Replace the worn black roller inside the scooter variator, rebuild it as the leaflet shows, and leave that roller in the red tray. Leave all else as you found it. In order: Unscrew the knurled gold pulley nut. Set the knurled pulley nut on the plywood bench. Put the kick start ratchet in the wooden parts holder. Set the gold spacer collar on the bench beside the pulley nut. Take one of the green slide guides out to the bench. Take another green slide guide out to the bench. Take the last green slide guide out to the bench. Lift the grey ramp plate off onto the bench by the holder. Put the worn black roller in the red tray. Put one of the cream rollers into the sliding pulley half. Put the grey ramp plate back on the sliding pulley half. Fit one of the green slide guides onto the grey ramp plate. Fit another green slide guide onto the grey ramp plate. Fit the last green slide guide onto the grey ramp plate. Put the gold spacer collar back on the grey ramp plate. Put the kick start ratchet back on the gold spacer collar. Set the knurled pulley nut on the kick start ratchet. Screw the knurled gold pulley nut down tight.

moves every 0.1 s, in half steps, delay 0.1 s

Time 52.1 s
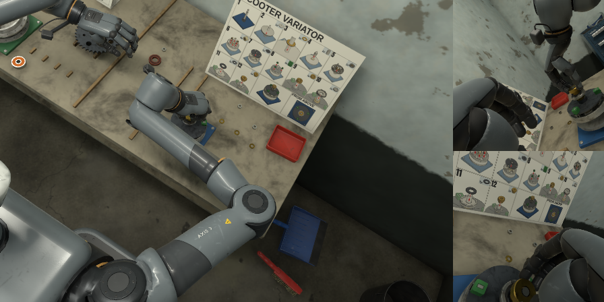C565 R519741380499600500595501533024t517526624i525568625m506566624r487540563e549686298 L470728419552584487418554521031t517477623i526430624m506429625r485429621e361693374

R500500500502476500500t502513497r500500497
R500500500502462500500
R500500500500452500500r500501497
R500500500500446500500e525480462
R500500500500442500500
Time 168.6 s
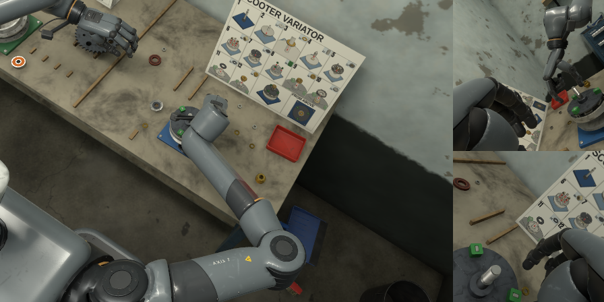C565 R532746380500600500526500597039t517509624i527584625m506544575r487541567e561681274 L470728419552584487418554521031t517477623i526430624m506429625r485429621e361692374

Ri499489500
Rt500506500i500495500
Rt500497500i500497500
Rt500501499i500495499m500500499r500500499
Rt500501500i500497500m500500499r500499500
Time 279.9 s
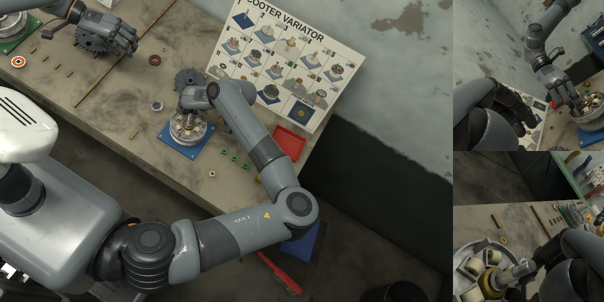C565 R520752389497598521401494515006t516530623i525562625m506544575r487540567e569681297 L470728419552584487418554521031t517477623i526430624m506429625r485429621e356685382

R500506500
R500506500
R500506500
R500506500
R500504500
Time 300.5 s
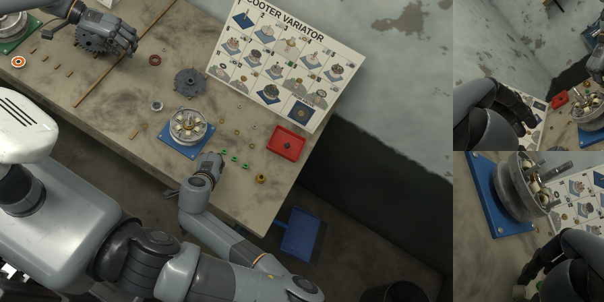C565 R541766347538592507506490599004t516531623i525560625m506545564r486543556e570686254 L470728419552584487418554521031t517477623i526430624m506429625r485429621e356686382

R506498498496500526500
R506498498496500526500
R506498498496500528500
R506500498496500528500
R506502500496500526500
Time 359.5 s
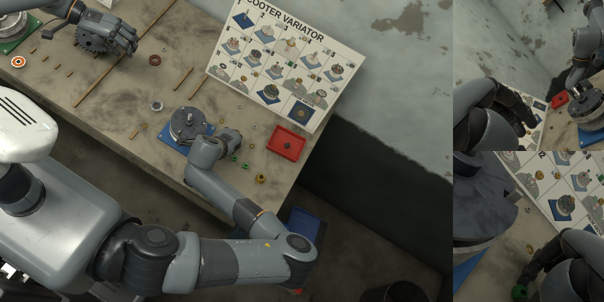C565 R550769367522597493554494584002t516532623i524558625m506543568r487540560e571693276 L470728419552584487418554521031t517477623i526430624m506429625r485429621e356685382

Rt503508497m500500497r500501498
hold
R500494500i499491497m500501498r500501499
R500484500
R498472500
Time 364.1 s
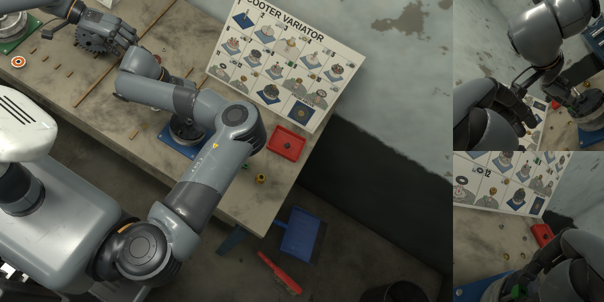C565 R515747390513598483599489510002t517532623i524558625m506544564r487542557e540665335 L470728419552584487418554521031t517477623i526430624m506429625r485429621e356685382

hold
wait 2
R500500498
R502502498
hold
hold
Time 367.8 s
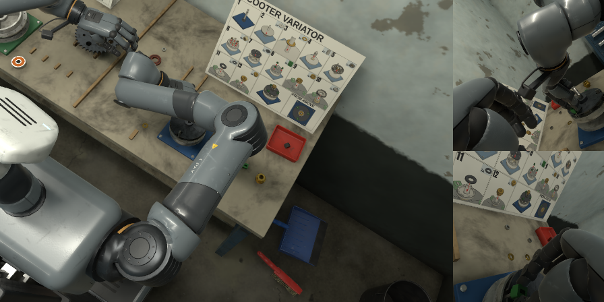C565 R515749390514598484598489516003t518532624i524558625m506545563r486543556e540666335 L470728419552584487418554521031t517477623i526430624m506429625r485429621e356686382

hold
R500500500
hold
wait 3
R500502498
hold
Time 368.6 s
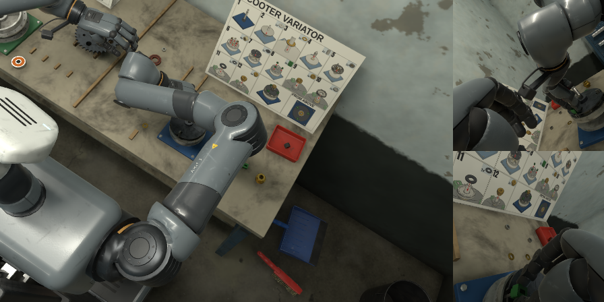C565 R515749390514598484598489516003t518532624i524558625m506545563r486543556e540666335 L470728419552584487418554521031t517477623i526430624m506429625r485429621e356686382

R500504500
hold
hold
R500502498
R500504498
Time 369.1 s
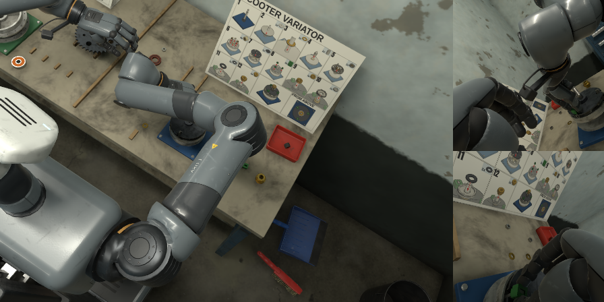C565 R515750390514598484598489516003t518532624i524558625m506545563r486543556e540666335 L470728419552584487418554521031t517477623i526430624m506429625r485429621e356686382

R500504500
R500504500
R500500500
hold
Rt501508498
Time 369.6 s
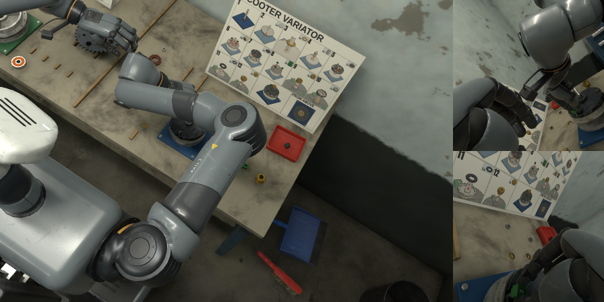C565 R515750390514598484598489516003t517532624i524558625m506545563r486543556e540666335 L470728419552584487418554521031t517477623i526430624m506429625r485429621e356686382

hold
hold
hold
R500496498
R500494498
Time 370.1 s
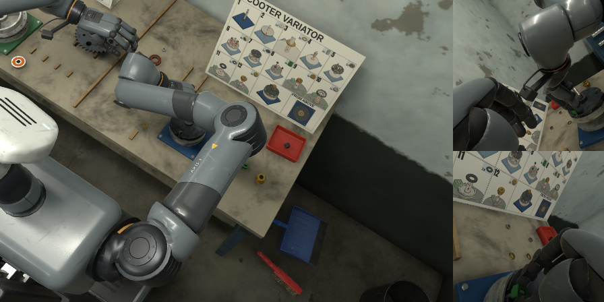C565 R515750390514598484598489516003t517532624i524558625m506545563r486543556e540666335 L470728419552584487418554521031t517477623i526430624m506429625r485429621e356686382

hold
R500498500
hold
hold
Rt501504499i500496499
Rt501500500i500499500
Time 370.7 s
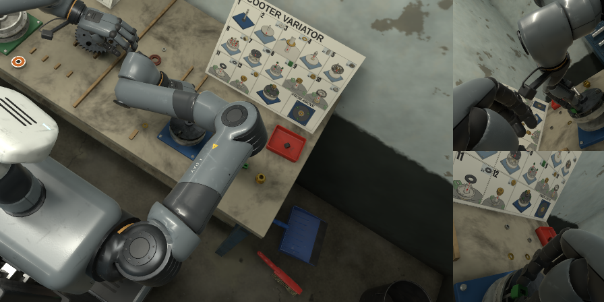C565 R515749390514598484598489516003t517532624i524558625m506545563r486543556e540666334 L470728419552584487418554521031t517477623i526430624m506429625r485429621e356686382

Rt500499500i500501500
Rt500498500i500501500
Rt500498500i500502500
Rt500497500i500503500
Rt500494500i501507500m500499504r500498504
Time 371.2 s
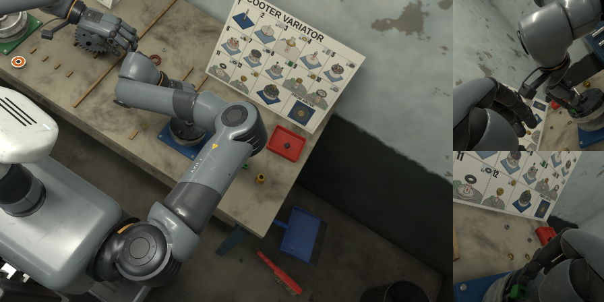C565 R515749390514598484598489516007t517530624i525560625m506545563r486543556e540666334 L470728419552584487418554521031t517477623i526430624m506429625r485429621e356686382

Rt500496500m500498507r500497506
Rm500498507r500498507
Rm500500507r500499506
Rr500500504
Rm500501503r500500503
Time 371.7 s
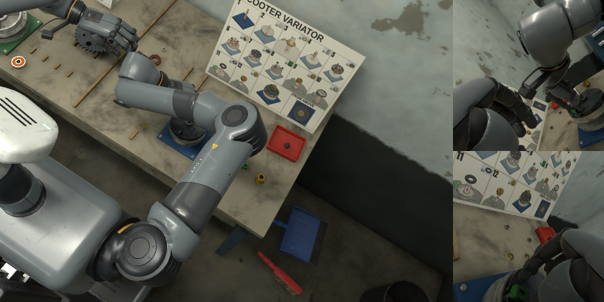C565 R515749390514598484598489516013t517525624i525567625m506543572r487540564e540666334 L470728419552584487418554521031t517477623i526430624m506429625r485429621e356686382

hold
Rm500500501
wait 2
Rt500506500i499494500
hold
Ri499493500
Rt500505500i499493500
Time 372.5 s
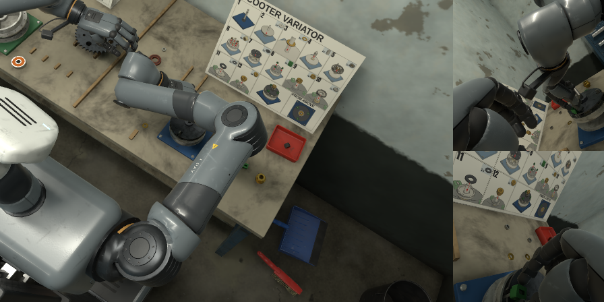C565 R515749390514598484598489516006t517530624i525562625m506544575r487540566e540666334 L470728419552584487418554521031t517477623i526430624m506429625r485429621e356686382

Rt500505500i499493500
Rt500501500i500497499
Rt501505498i500494497m500500499r500500499
Rt501508497i499491496m500500497r500500497
hold
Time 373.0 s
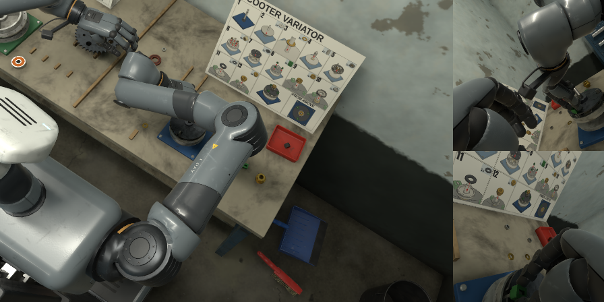C565 R515749390514598484598489516003t516531624i524558625m506544574r487540566e540666334 L470728419552584487418554521031t517477623i526430624m506429625r485429621e356686382

Rt501509498m500500497r500500497
Rt502508498i499491497m500500497r500500497
Rm500500497
Rm500500497r500500497
hold
Rm500500497r500501497
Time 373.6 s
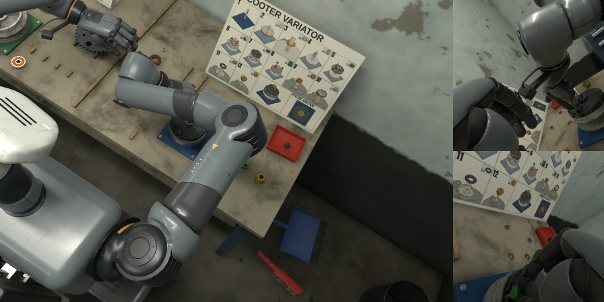C565 R515749390514598484598489516002t516532623i524558625m506544568r487540560e540666334 L470728419552584487418554521031t517477623i526430624m506429625r485429621e356686382

hold
hold
R498500500m500500497r500501498
R498500502
hold
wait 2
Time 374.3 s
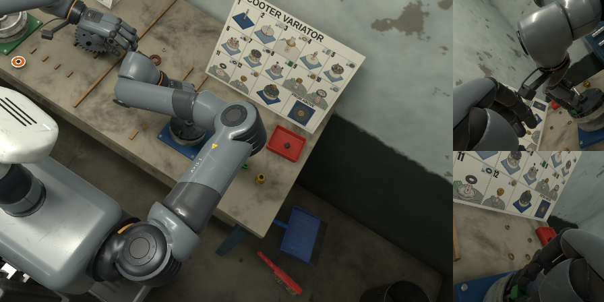C565 R514749390514598484598488516002t516532623i524558625m506544564r487542556e540666335 L470728419552584487418554521031t517477623i526430624m506429625r485429621e356686382

hold
R500502500
hold
R500502500
R500504498
hold
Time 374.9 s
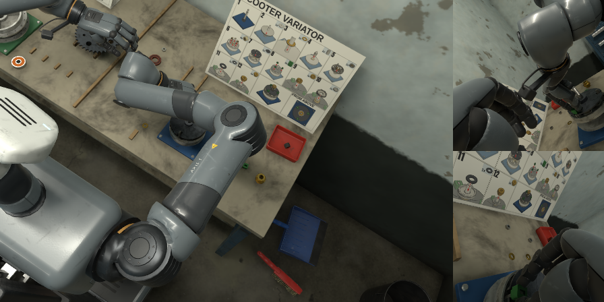C565 R515750390514598484598488516002t516532623i524558625m506544563r487542556e540666335 L470728419552584487418554521031t517477623i526430624m506429625r485429621e356686382

hold
hold
Rt501504499i499495498
Rt500499500i500499500
Ri500501500
Rt500498500i500502500
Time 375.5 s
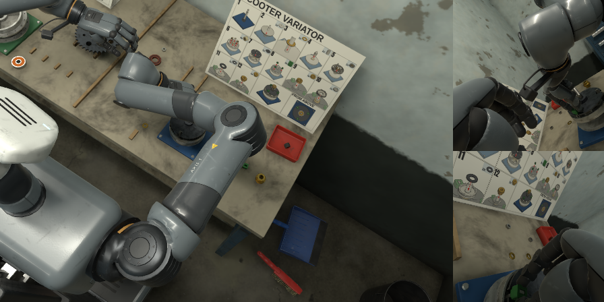C565 R514750390514598484598489516003t516532623i524558625m506544563r487542556e540667335 L470728419552584487418554521031t517477623i526430624m506429625r485429621e356686382

Rt500498500i500502500
Rt500497500i500503500
Rt501491500i501508500m500499504r500499504
Rt501490500m500500506r500499505
Rt501491500m500501507r500500506
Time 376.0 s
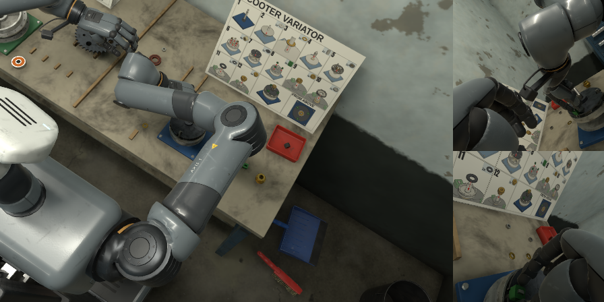C565 R514750390514598484598489516009t516528623i525563625m506544564r487542557e540667335 L470728419552584487418554521031t517477623i526430624m506429625r485429621e356686382

Rt501494500m500500506r500499506
Rm500500505r500499505
Rt501499500m500500504
R500500500r500500502
R500498500t500501500
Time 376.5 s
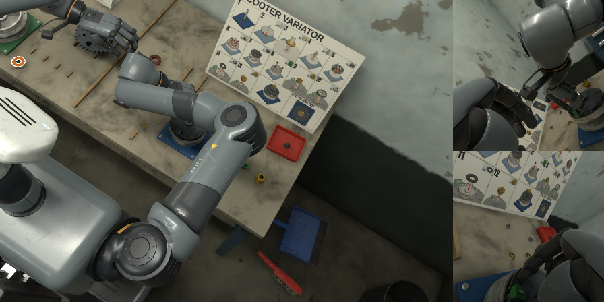C565 R514750390514598484598489516021t517519623i525568625m506544574r487540566e540667335 L470728419552584487418554521031t517477623i526430624m506429625r485429621e356686382

R500494500t500502501
R500488500t500503501
R500488500t499504500
Rt499504500
hold
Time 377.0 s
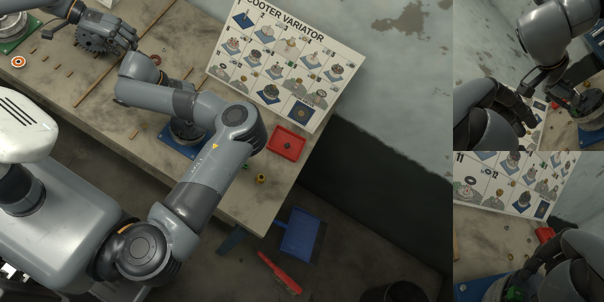C565 R514748390514598484598489516018t517521624i525568625m506544575r487540567e540666334 L470728419552584487418554521031t517477623i526430624m506429625r485429621e356686382

Rt500502500
hold
R500494500
R500484500
R500468500e500474496
R500454500e494452494
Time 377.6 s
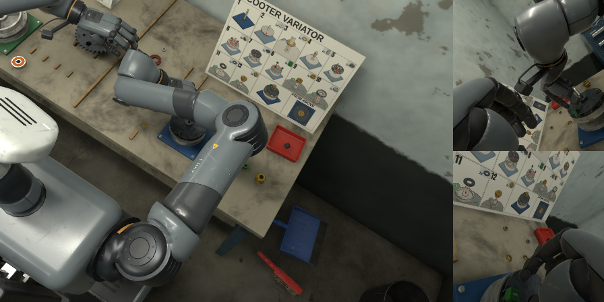C565 R514747390514598484598489516015t517524624i525568625m506544575r487540567e541665334 L470728419552584487418554521031t517477623i526430624m506429625r485429621e356686382

R504448496500498500500e499446490
R513446493500494500500e512456481
R525458486498486502500e526466470
R540480475496478502500e542474457
R551492470498470500500
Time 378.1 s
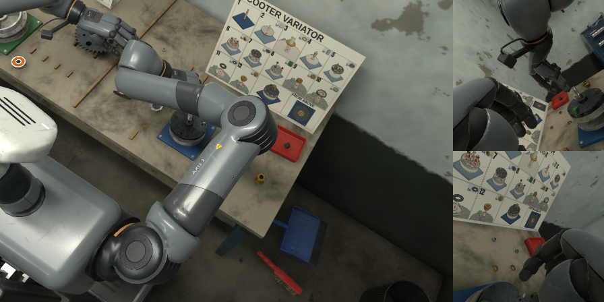C565 R517734388515598484597489521015t517524624i525568625m506544575r487540567e543653330 L470728419552584487418554521031t517477623i526430624m506429625r485429621e356686382

R557500466498468500500
R557502466498468502500
R555502468498468502500
R553504468498468500500
R553510466498470500500
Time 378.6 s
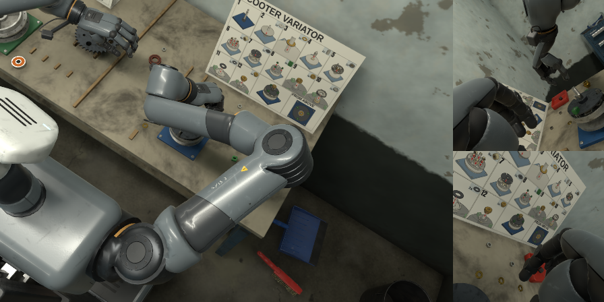C565 R532733380518598487587490549015t517524624i525568625m506544575r487540567e557649313 L470728419552584487418554521031t517477623i526430624m506429625r485429621e356686382

R551518466498472502500
R549528464498474502500
R549538462498474500500
R549544462498476500500
R547546462498476502500
